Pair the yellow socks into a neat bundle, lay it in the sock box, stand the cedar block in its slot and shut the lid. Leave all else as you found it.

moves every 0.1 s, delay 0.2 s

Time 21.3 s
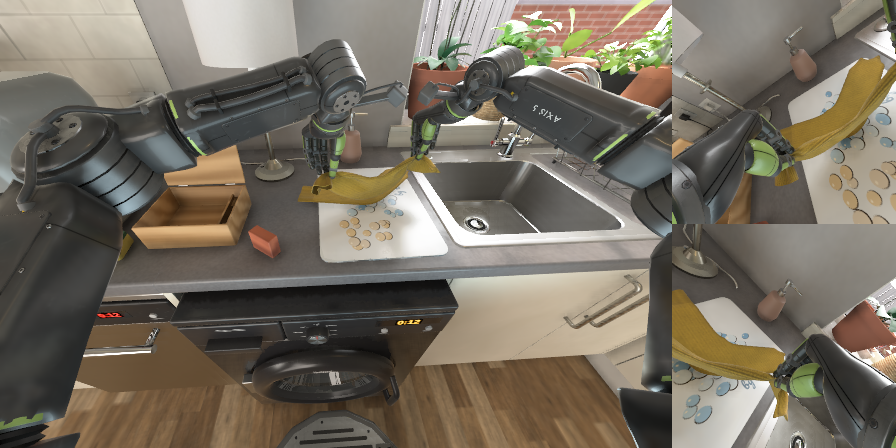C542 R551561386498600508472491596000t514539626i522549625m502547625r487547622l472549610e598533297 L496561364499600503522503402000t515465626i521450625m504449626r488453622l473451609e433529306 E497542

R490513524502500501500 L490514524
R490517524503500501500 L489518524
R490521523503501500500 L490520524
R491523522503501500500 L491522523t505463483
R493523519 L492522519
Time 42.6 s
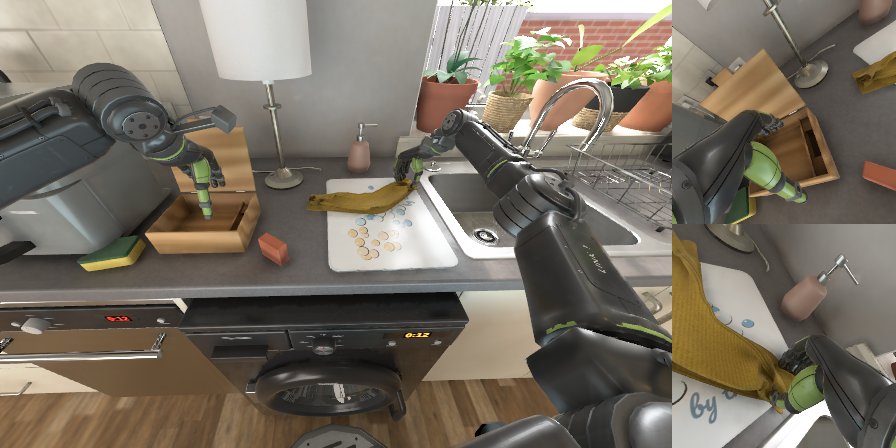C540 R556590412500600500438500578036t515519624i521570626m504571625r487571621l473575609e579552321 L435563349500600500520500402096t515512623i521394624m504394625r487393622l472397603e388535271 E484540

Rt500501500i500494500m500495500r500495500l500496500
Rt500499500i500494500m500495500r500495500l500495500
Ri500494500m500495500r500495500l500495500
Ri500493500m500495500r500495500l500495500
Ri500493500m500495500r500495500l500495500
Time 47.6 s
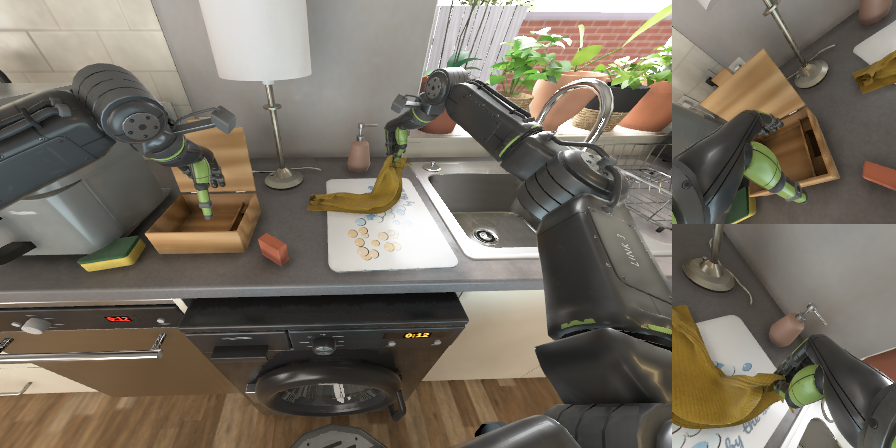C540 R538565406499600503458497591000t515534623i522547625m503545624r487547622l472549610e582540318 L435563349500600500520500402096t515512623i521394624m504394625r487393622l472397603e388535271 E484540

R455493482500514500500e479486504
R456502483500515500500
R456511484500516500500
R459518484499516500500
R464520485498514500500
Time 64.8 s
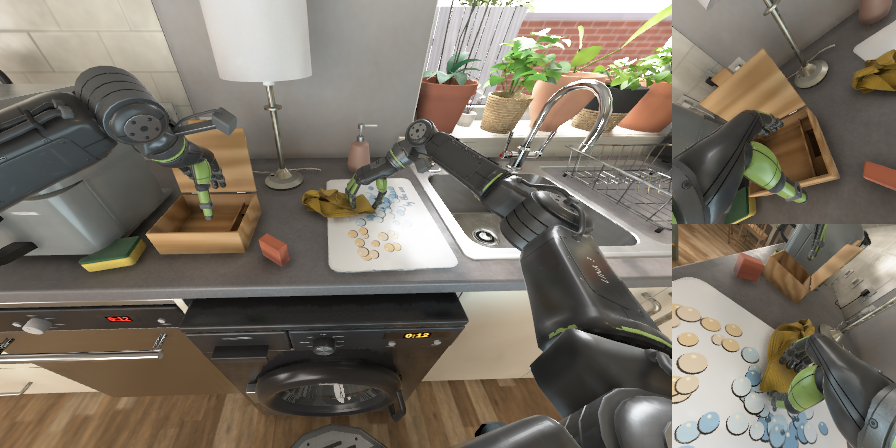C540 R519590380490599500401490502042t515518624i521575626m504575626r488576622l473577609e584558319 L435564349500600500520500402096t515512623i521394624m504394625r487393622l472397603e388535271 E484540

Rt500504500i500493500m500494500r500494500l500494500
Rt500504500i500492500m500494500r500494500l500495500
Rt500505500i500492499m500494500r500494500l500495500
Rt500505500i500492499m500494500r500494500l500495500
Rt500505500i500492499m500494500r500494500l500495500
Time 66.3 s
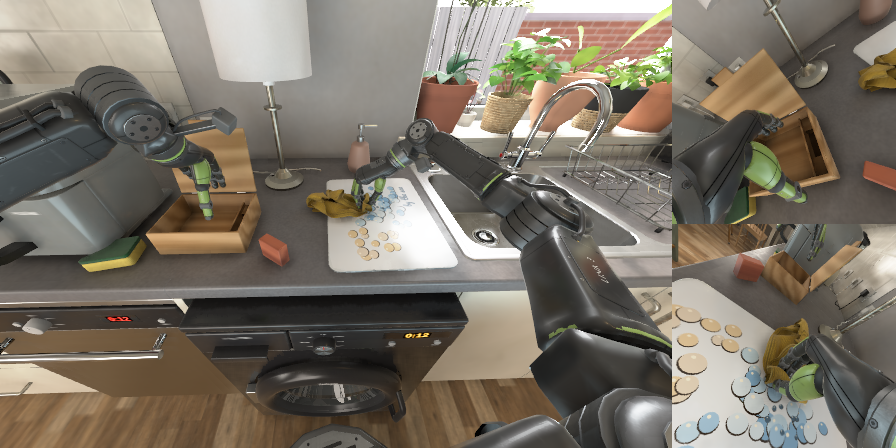C540 R519590380490600500401490502006t515535626i521559626m503553627r488549622l472553609e584558319 L435564349500600500520500402096t515512623i521394624m504394625r487393622l472397603e388535271 E484540

Rt503534485i499482493m501491495l500498500
Rt504534484i499482493m501490495
hold
Rt503533484
hold
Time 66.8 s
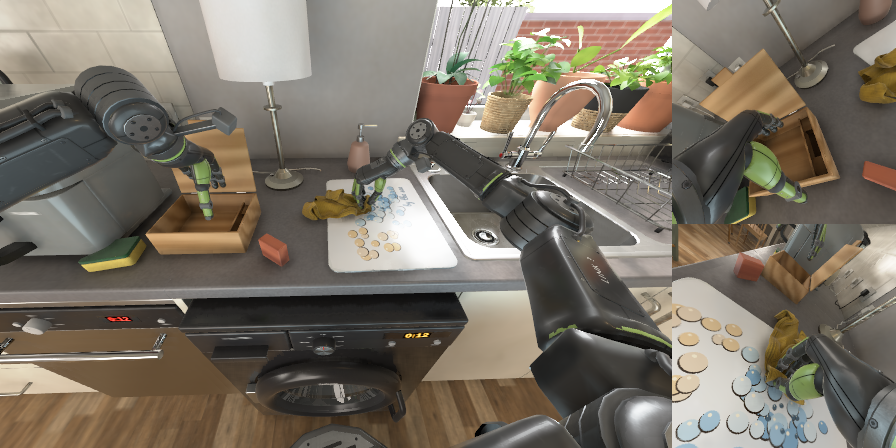C540 R520590381490600500401490502000t517538625i524555625m503552626r488547622l472549609e584558319 L435564349500600500520500402096t515512623i521394624m504394625r487393622l472397603e388535271 E484540

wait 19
R500503499
hold
hold
R500502499
R500501499
hold
R500501499
hold
Ri495485493
hold
hold
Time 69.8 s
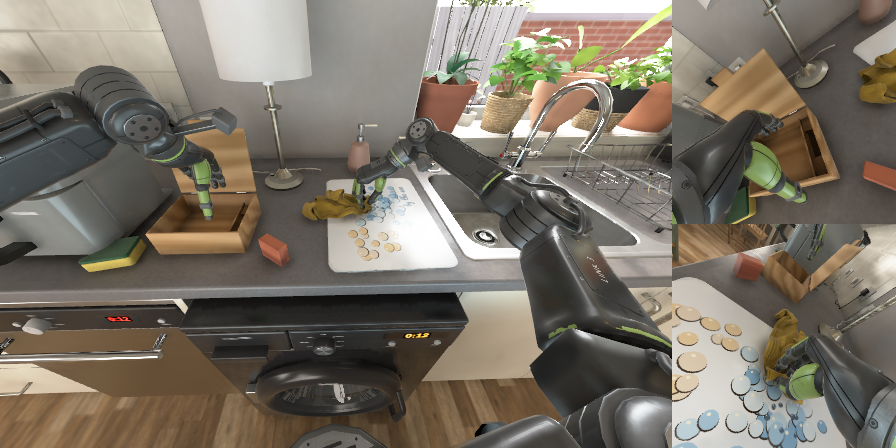C540 R520590381491600500400491503000t516539625i525554625m503552626r488547622l472549609e583558319 L435564349500600500520500402096t515512623i521394624m504394625r487393622l472397603e388535271 E484540

Ri497484493
hold
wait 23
R498490499
R495479499
R492474499
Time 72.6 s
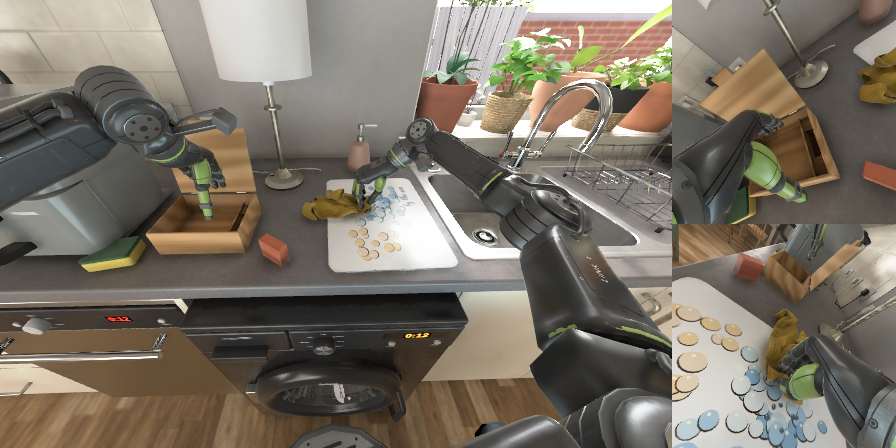C540 R520590381491600500400491502000t515539625i522555625m503552626r488547622l472549609e583558319 L435564349500600500520500402096t515512623i521394624m504394625r487393622l472397603e388535271 E484540

R491474499500501499500
R490474499
R489474498500502500500
R487473499e489485502
R485472500e484481504
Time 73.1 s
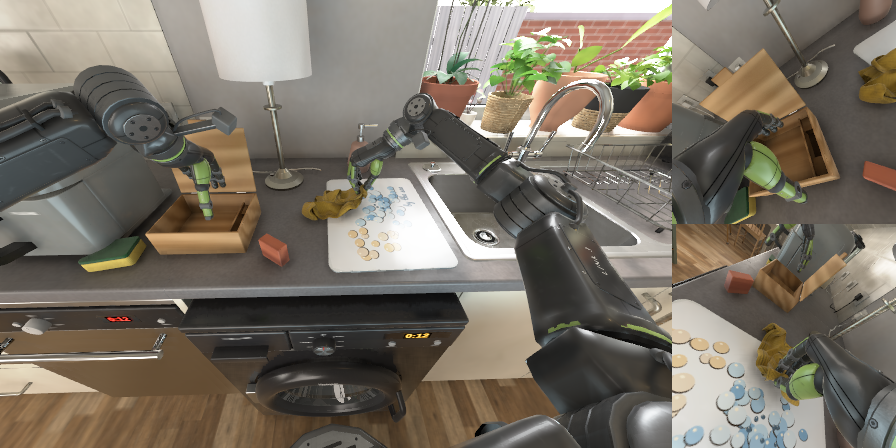C540 R516577381492600500400492503000t515539625i521555625m503552626r488547622l472549609e579552321 L435564349500600500520500402096t515512623i521394624m504394625r487393622l472397603e388535271 E484540

R482470499500501500500
R483472499
R490483499501501500500
hold
hold
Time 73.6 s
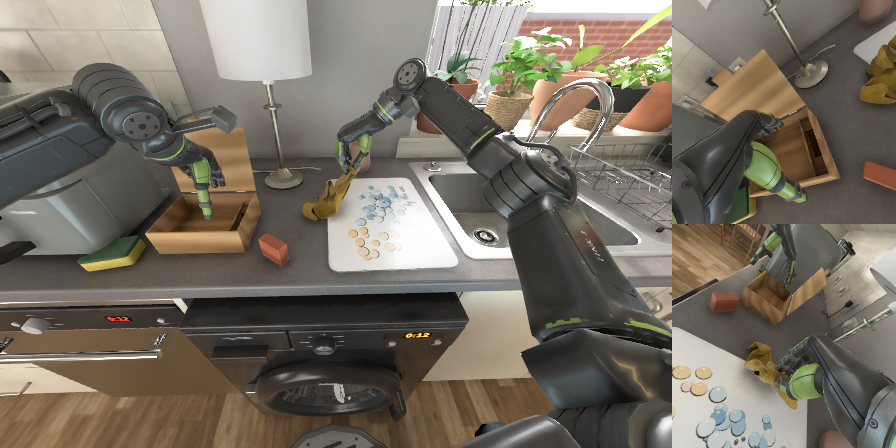C540 R508562381491600500401491506000t515539625i521555625m503552626r488547622l472549609e572543323 L435563349500600500520500402096t515512623i521394624m504394625r487393622l472397603e388535271 E484540

R501499499500500500500
hold
hold
hold
hold
R499499498
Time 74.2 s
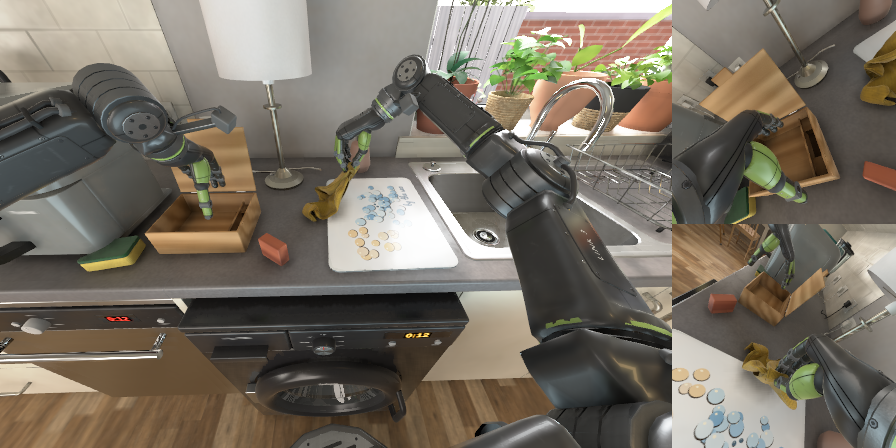C540 R507562381491600500401491506000t515539625i521555625m503552626r488547622l472549609e571542323 L435563349500600500520500402096t515512623i521394624m504394625r487393622l472397603e388535271 E484540

R498499498
hold
hold
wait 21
R496484496
R491470494
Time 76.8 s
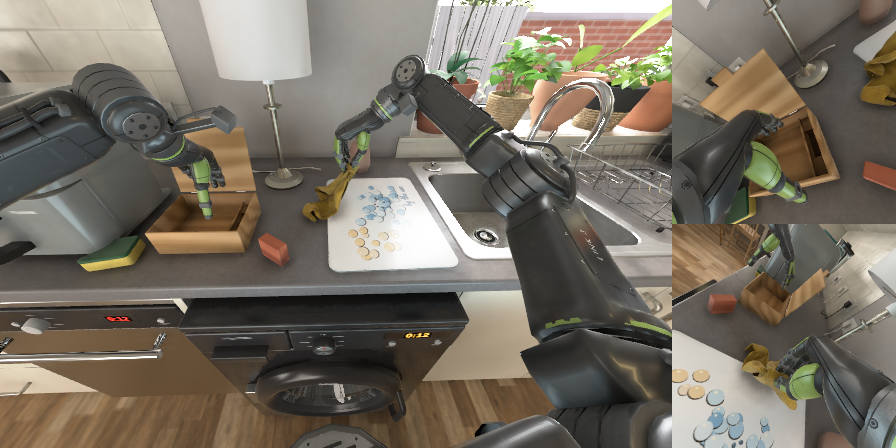C540 R507562381491600500401491506000t515539625i521555625m503552626r488547622l472549609e571542323 L435563349500600500520500402096t515512623i521394624m504394625r487393622l472397603e388535271 E484540

R488464492
R489466492
R493466492
R496467492500500501500
R498468492
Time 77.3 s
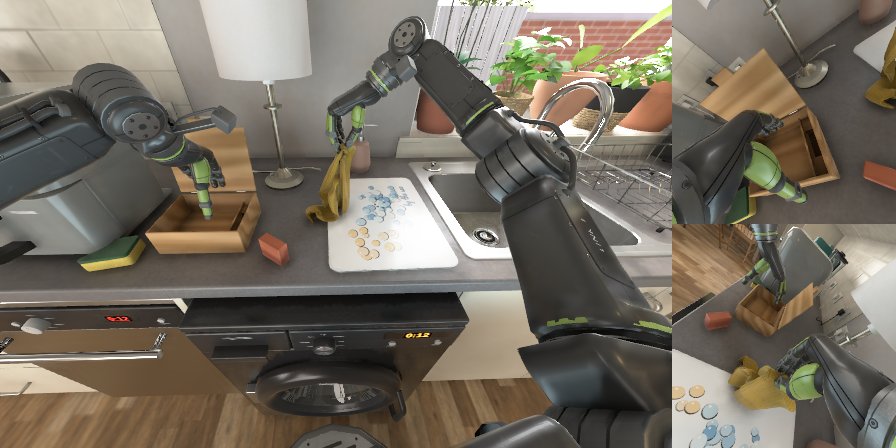C540 R502547378491600500401491506000t515539625i521555625m503552626r488547622l472549609e565535323 L435563349500600500520500402096t515512623i521394624m504394625r487393622l472397603e388535271 E484540

R498470492500500501500
R499481494
hold
R500499498
hold
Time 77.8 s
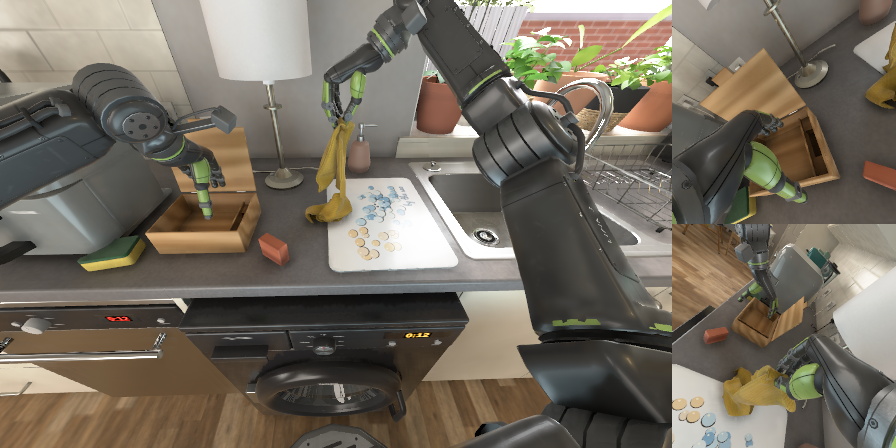C540 R501534376490599500401490506000t515539625i521555625m503552626r488547622l472549609e560527321 L435563349500600500520500402096t515512623i521394624m504394625r487393622l472397603e388535271 E484540

hold
hold
hold
hold
hold
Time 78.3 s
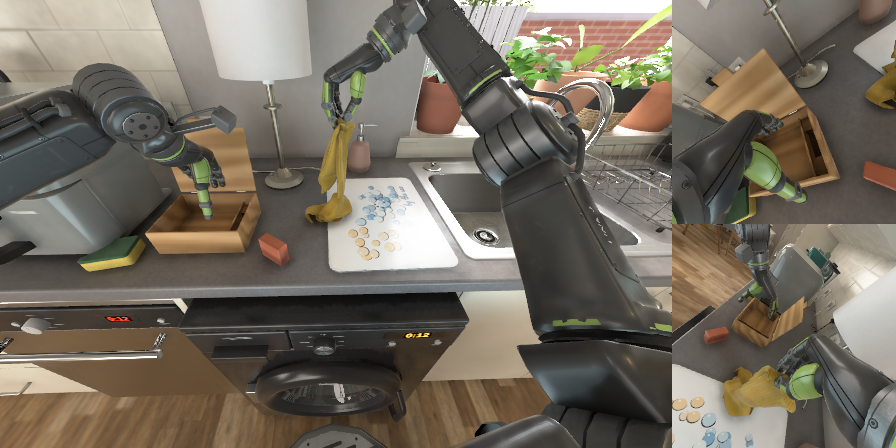C540 R501534375490599500401490506000t515539625i521555625m503552626r488547622l472549609e560527321 L435563349500600500520500402096t515512623i521394624m504394625r487393622l472397603e388535271 E484540

hold
hold
hold
hold
hold
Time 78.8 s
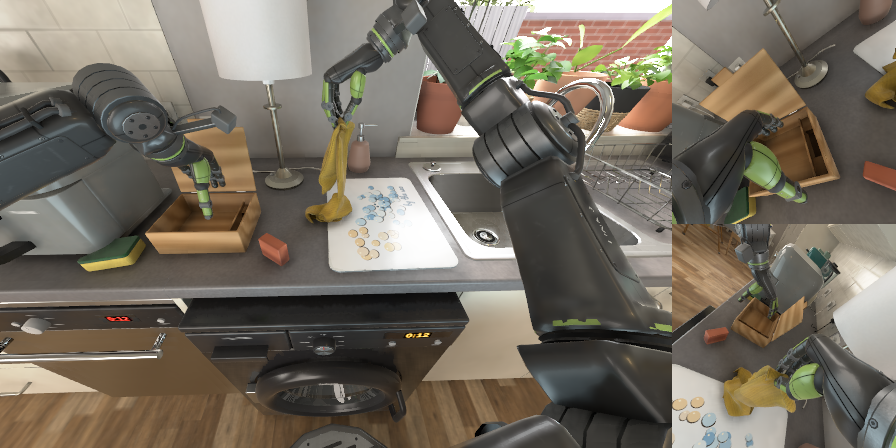C540 R501534375490599500401490506000t515539625i521555625m503552626r488547622l472549609e560527321 L435563349500600500520500402096t515512623i521394624m504394625r487393622l472397603e388535271 E484540

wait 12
L498499498 B500500499
L496499497500499500500 B500500496
L493499495500498500500 B500500492
L491499494500498500500 B500500489
L489499492500497500500 B500500487
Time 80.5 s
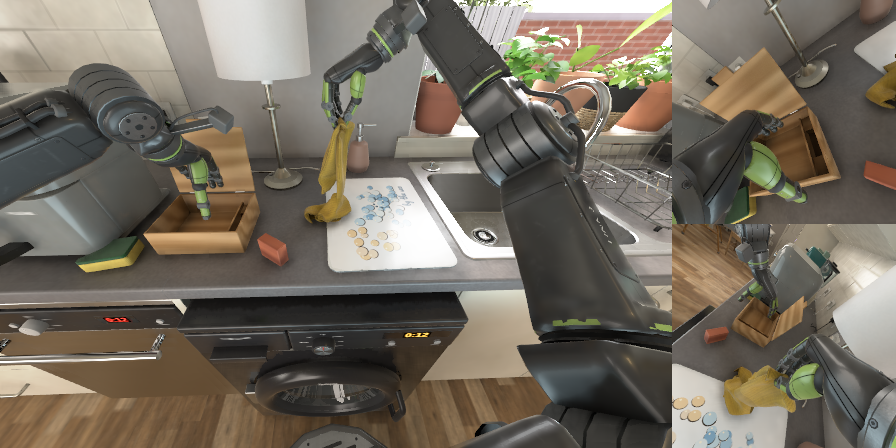C540 R501534375490599500401490506000t515539625i521555625m503552626r488547622l472549609e560527321 L434563349500600500521500402096t515512623i521394624m504394625r487393622l472397603e388535270 E484540

L487499491500497500500 B500500485
L485498490500497500500 B500500482
L484499489500496500500 B500500480
L483499488500496500500 B500500479
L482499487500496500500 B500500478
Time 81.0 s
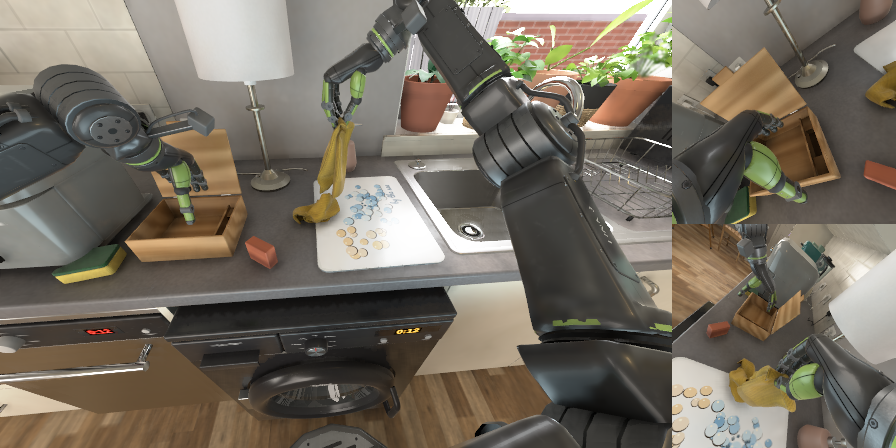C540 R501534375490599500401490506000t515540625i521555625m503552626r488547622l472549609e559527322 L427563345500600500527500404096t515512623i521394624m504394625r487393622l472397603e383536265 E484540

L482499487500495500500 B500500477
L482499486500495500500 B500500477
L483499486500496500500 B500500478
L484499487500496500500 B500500479
L484499487499496500500 B500500479
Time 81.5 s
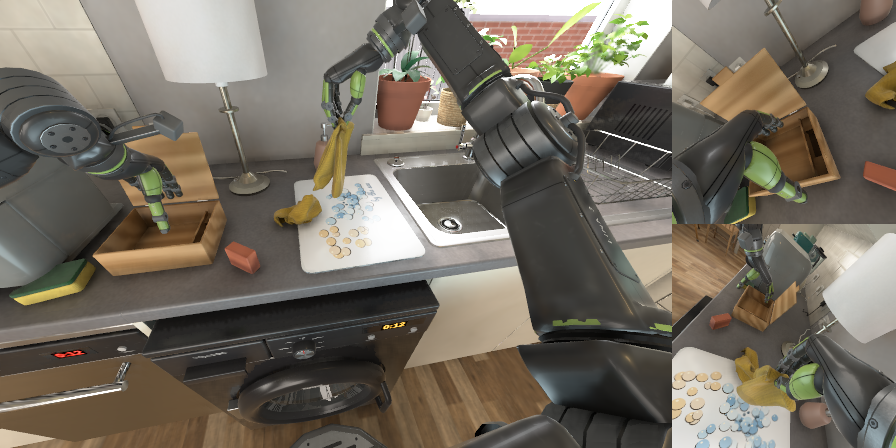C540 R501534375490599500401490506000t515540625i521555625m503552626r488547622l472549609e559527322 L417563338500600501535501406096t515512623i521394624m504394625r487393622l472397603e378537258 E484540

L486499488499496500500e494497487 B500500481
R501499499 L488499489500497500500e495497488 B500500483
Re500497499 L490498490500497501500e496501490 B500500485
L492499491500497501500 B500500488
Rm502489494 L494499493 B500500491
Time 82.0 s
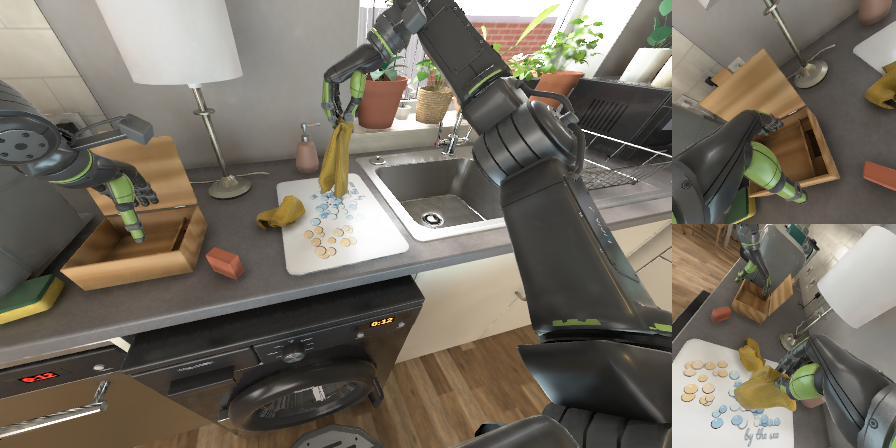C540 R501534376490599500401490506000t515540624i521555625m503552626r488547622l472549609e559527322 L409563332500600500541500409096t515512623i521394624m504394625r487393622l472397603e374537251 E484540

L496499495500499500500 B500500494
B500500496
hold
L500499499
hold
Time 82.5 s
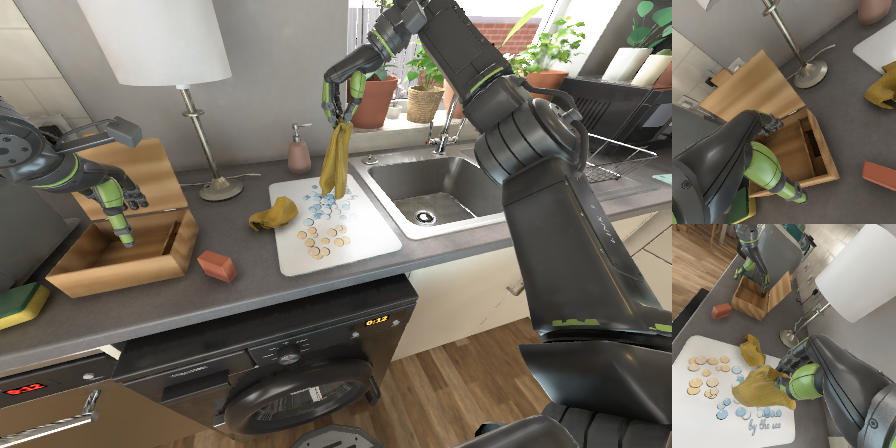C540 R501534376490599500401490506000t515540625i522555625m506553626r488547622l472549609e560526321 L407563330500600500543500410096t515512623i521394624m504394625r487393622l472397603e373538249 E484540

hold
hold
E507501
E523505
E539508
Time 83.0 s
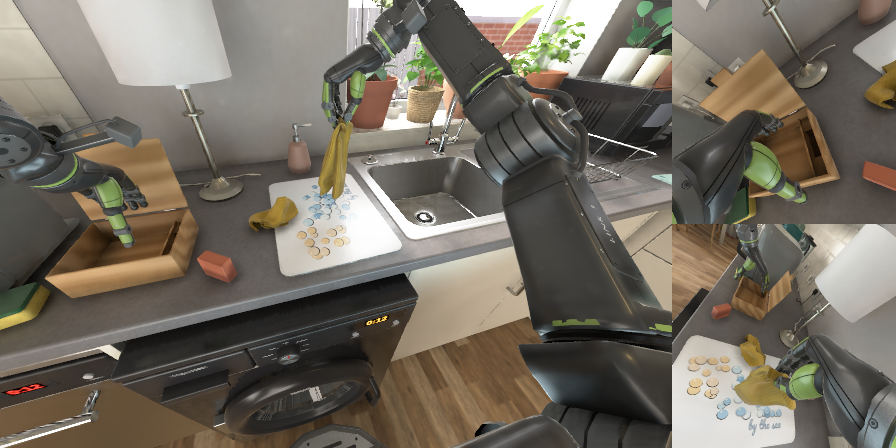C540 R501534376490599500401490506000t516540625i522555625m506553626r488547622l472549609e561526321 L406563330500600500543500410096t515512623i521394624m504394625r487393622l472397603e373538249 E484540

E541508
hold
hold
hold
hold
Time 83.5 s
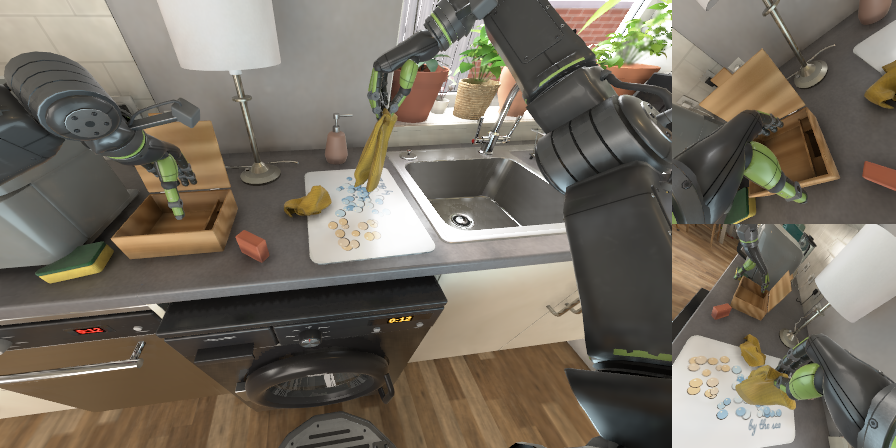C542 R525533373490599502403490522000t516540625i522555625m506553626r488547622l472549609e575526310 L424563344500600500528500404096t515512623i521394624m504394625r487393622l472397603e378537269 E493542

hold
hold
hold
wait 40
R507499496500499500500 L511498504501507500500t500494501i500504501m500504500r500503500l500503502
R513498494500497500500 L523497510501513500500t500483501i500517501m500512500r500512500l500510505
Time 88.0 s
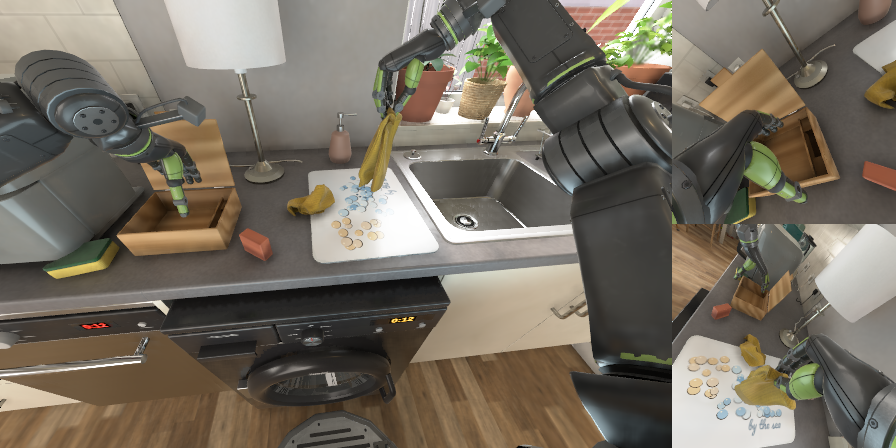C542 R526533373490599502403490523000t516540625i522555625m506553626r488547622l472549609e575525309 L425562344500600500527500404096t515512623i521394624m504394625r487393622l472397603e378537270 E494542

R516498493500497501500 L528496512501516500500t500484501i500516501m500512500l500510505
R516499493500497501500 L528495512501516500500t500487500i500513500m500512500r500511500l500510504
R516499492500497501500 L528495512502516500500t500487500i500513500m500512500r500511500l500511502
R515499491500497500500 L527496512502516500500t500486500i500513500m500512500r500512500l500512501
R515499492500497500500 L526497512502516500500t500488500i500511500m500512500r500512500l500511500
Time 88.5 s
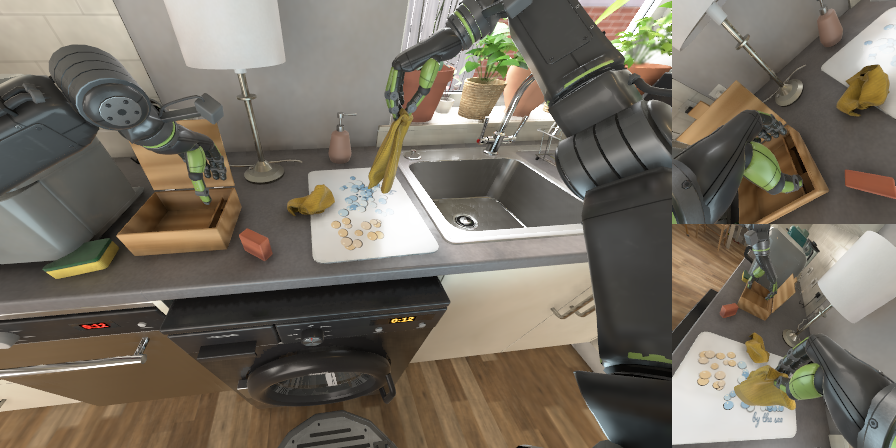C542 R533533371489599502402489519000t516540625i522555625m506553626r488547622l472549609e579526308 L437561350500600502503502400066t515493624i521413625m504409625r487408622l472410609e382537276 E494542

R515499492500497500500 L526497512502516499500t500497500i500505500m500511500r500512500l500504500
R515499492500497501500 L526496513502516499500t500498500i500503500m500505500r500505500l500504500e513499513
R515498493500496501500 L525497514501516500500t500502500i500501500m500499500r500505500
R515498493500496500500 L524502516502517501500t500493499i500504500m500501500
R514498493500497500500 L522508518502517502500t500498500i500501500m500503500
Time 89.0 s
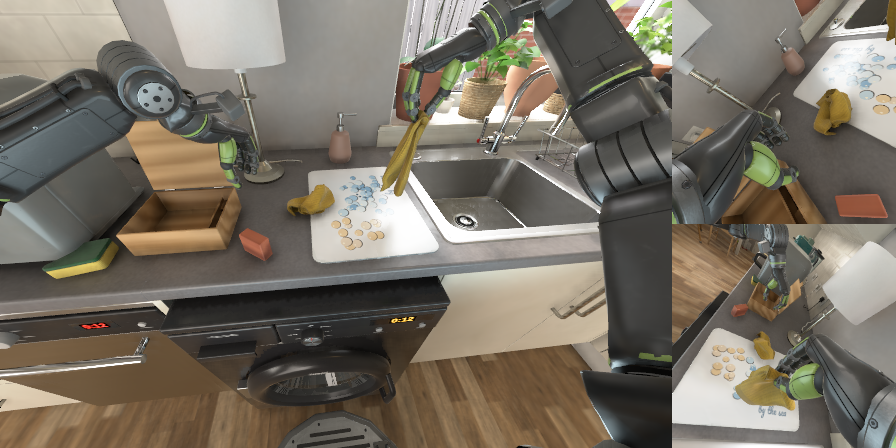C542 R541533367488599501402488513000t516540625i522555625m506553626r488547622l472549609e585528306 L451560358501600504473505404040t515481624i521427625m504425625r487424622l472423609e389537283 E494542

R514499493500497500500 L521510518501517503500t501493499i500504499
R514499493500497500500m499489494 L521509518502517503500t500501500i500499500
R514498493500497501500 L521511518502517503500
R514498493500497501500 L521511519502517503500
R514498493500497500500 L521511519502517503500i500499500
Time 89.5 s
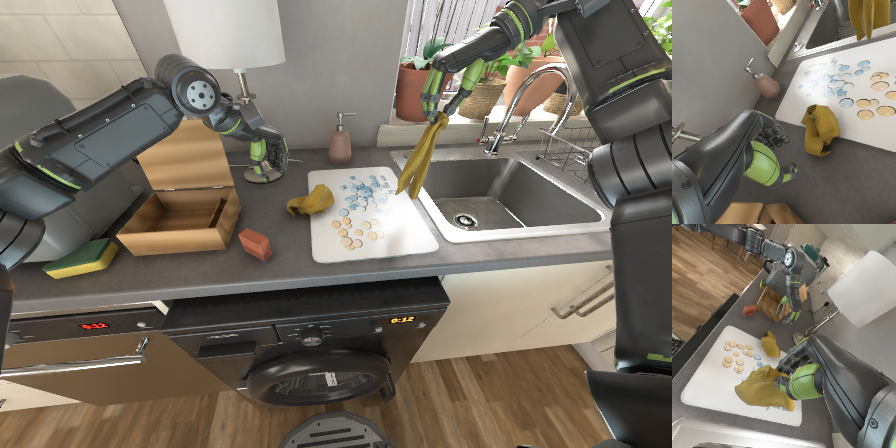C542 R549532364487599501401487507000t516540625i522555626m505552626r488547622l472549609e588528305 L463564368498600507443504418033t515477624i521429625m504427625r487427622l472424609e399540292 E494542

R514498493500497500500 L521511519502517503500
R514498492500497500500 L521512519501517503500
R514499492500497500500e506498496 L521511519501517503500
R514499492500497501500e506497496 L521510519502517503500
R514498492500497501500 L519509516502516503500
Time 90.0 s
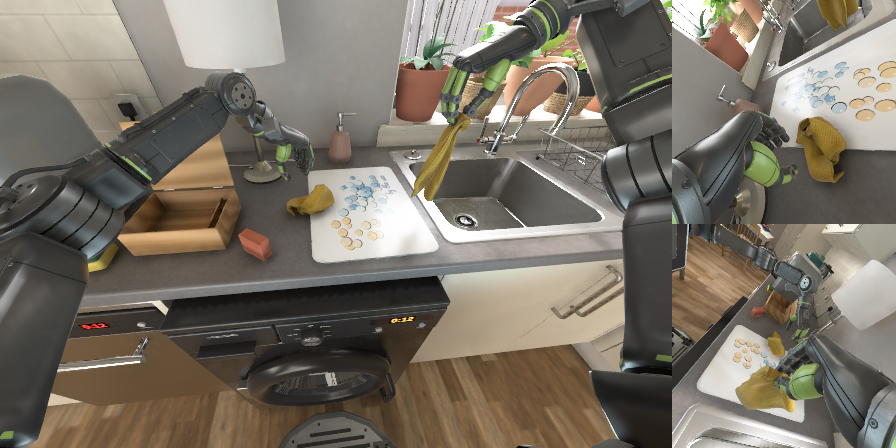C542 R557532361487599500401487501000t516540624i521555626m504552626r488547622l472549609e591529303 L475571379495599509420502440036t515478624i521428625m504427625r487427622l472424609e414544301 E494542

R508498495500498500500 L511506509502510502500
R501498497 L503501502
hold
L497499498500500500500
hold
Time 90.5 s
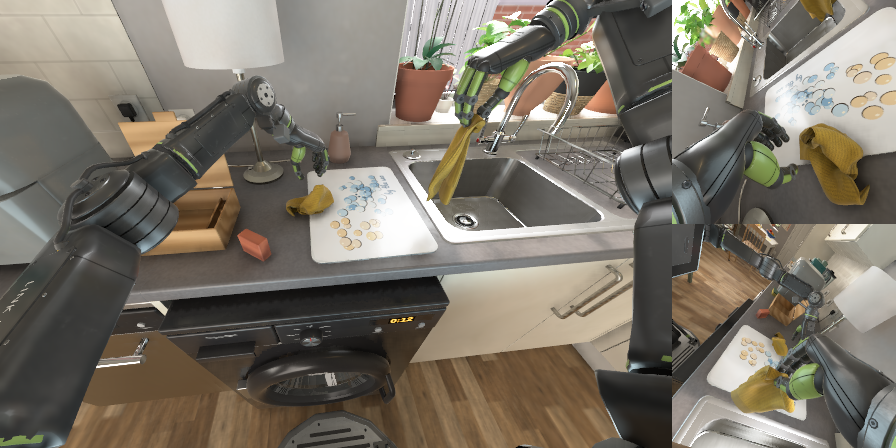C542 R561532358486599500401486498000t516540624i521555626m504552626r488547622l472549609e593528301 L482575385494599512410500456036t515478624i521428625m504427625r487427622l472424609e430544305 E494542

hold
R500499499
hold
hold
hold
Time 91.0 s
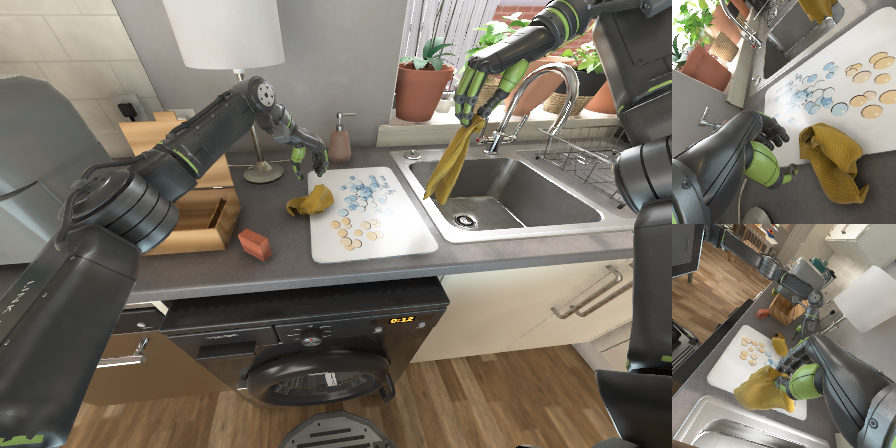C542 R562532359486599499401486498000t516540624i521555626m504552626r488547622l472549609e593528302 L481575385493599512410500456036t515478624i521428625m504427625r487427622l472424609e430544305 E494542

hold
hold
hold
hold
hold
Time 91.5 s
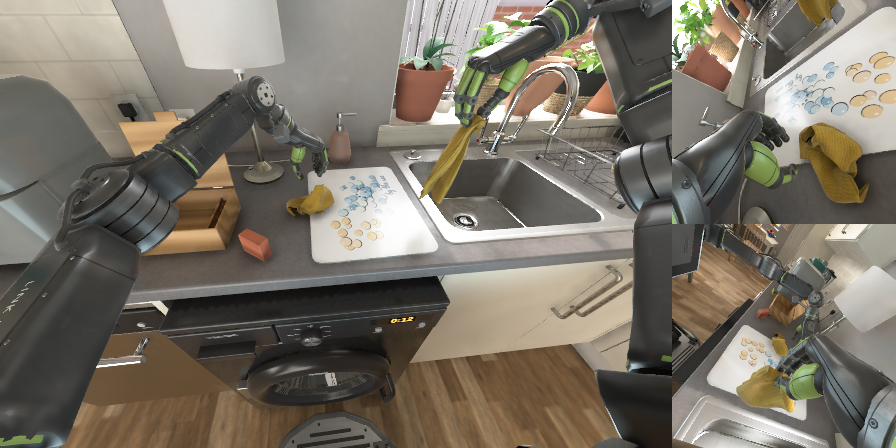C542 R562532359486599500401486498000t516540624i521555626m504552626r488547622l472549609e593528302 L481575385493599512410500456036t515478624i521428625m504427625r487427622l472424609e430544305 E494542

hold
L500503499503505499500t500496500i500504500m500505500r500505500l500504500
L500507499505510499500
L500510499506512499500i500504500m500505500l500504500
L501511499506512499500i500501500m500501500l500503500
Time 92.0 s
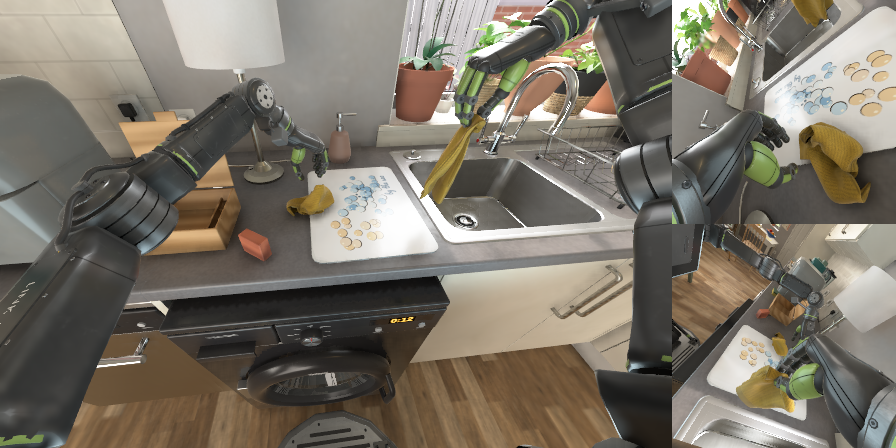C542 R562532359486599500401486498000t516540624i521555626m504552626r488547622l472549609e593528302 L482576385495599515408501460032t515476624i521430625m504430625r487430622l472427609e430545305 E494542

L501511500506512499500t501490498i500505499m500503499
L500512500506512499500t500498500i500501500m500501500
L500514501t501491498i500505499m500503499
L500517502501502500500t500501500i500499500m500500501
L501515501t499504501m500499500
